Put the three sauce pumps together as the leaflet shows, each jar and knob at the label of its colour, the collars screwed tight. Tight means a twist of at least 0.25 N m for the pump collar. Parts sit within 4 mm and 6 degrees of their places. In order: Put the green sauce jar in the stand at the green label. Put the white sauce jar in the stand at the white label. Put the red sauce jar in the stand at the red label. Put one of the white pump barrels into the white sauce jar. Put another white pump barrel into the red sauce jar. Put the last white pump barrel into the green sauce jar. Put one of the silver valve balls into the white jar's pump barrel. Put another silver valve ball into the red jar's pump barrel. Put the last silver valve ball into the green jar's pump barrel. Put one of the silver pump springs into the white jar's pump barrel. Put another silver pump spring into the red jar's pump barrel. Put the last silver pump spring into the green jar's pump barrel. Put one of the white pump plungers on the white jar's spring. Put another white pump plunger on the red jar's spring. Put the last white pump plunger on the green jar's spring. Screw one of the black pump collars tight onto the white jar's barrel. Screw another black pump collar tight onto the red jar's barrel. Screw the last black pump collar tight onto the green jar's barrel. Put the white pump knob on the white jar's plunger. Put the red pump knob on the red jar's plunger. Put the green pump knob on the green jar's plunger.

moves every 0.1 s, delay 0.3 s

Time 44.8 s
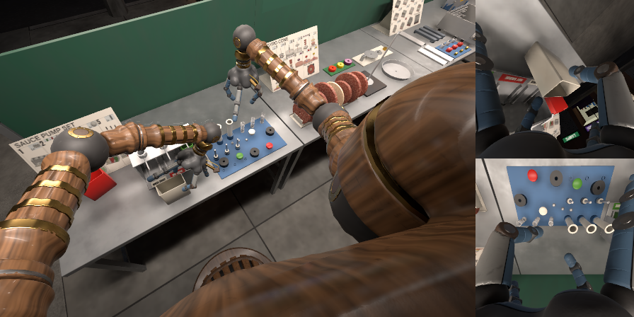C559 R505672436500600500403500524069t500455679i645500659m500544678r354500657e575626361 L435712350445576466552499415080t500549679i646500657m500450679r354500657e409601314

Lm500506500
Lt500492497i498500502m500509496r502500501
L499500498t500481491i495500504m500521489r505500504
Lt500474487i493500506m500532482r508500506
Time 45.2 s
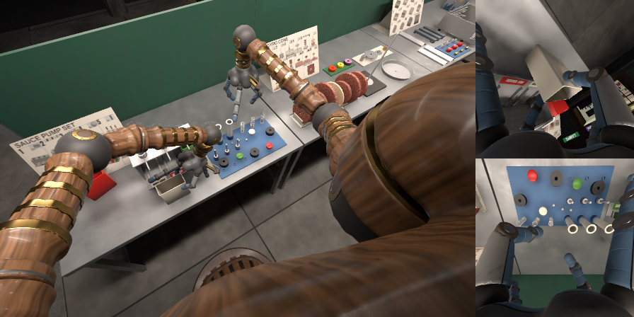C559 R505672436500600500403500524069t500455679i645500659m500544678r354500657e575626361 L435714350445576466552499414055t500537680i646500657m500462680r354500657e410602314

Li492500506r508500506
L499497499t500476487i492500506m500534481r508500506
L499486497t500476487i492500506m500535481r508500506
L499477495i492500505r508500505
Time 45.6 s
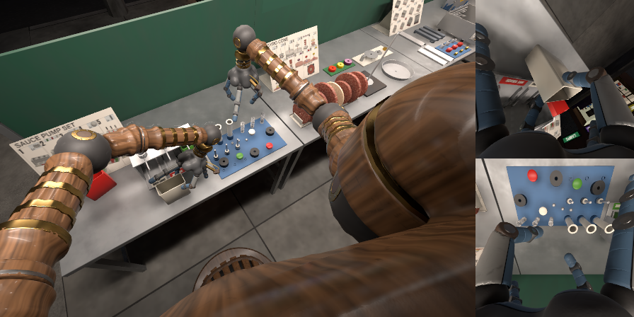C559 R505672436500600500403500524069t500455679i645500659m500544678r354500657e575626361 L435714350445576466552499414051t500534678i641500662m500463678r360500662e409602314

L496479493500501500500i492500505r508500505
R499499498 L494486491500503501500i492500505r508500505
L495493491500509502500i492500505r508500505e498491502
L497497493500515503500i491500505m499535481r509500504e503491504
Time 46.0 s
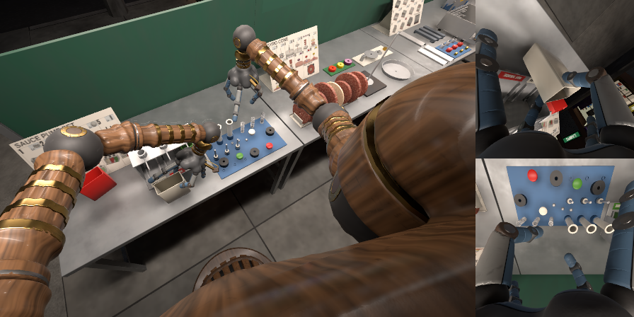C559 R505672436500600500403500524069t500455679i645500659m500544678r354500657e575626361 L434708348445577467551500414051t500534678i631500669m501463678r370500669e406599314

L499499494500517503500i494500503r508500504e504493504
L498499493500517503500e503493503
L496499491501516503500i497500501r503500502e500492502
L495500489501516503500e500493502
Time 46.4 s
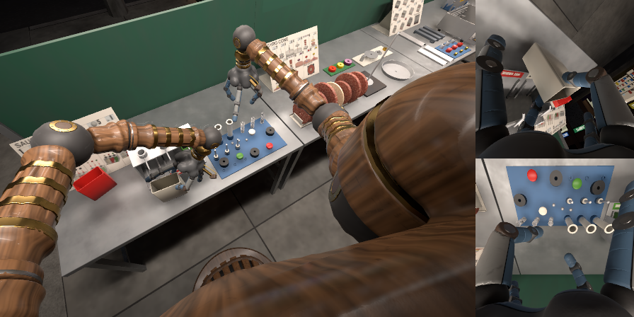C559 R505672436500600500403500524069t500455679i645500659m500544678r354500657e575626361 L432706346439576475539501408051t500534678i622500674m501463678r378500674e403595314

L495499488500517503500i497500501m498535481e498493501
L495498488500517502500e497492501
L494499487501517502500e497491501
L494499488501517503500e499490502
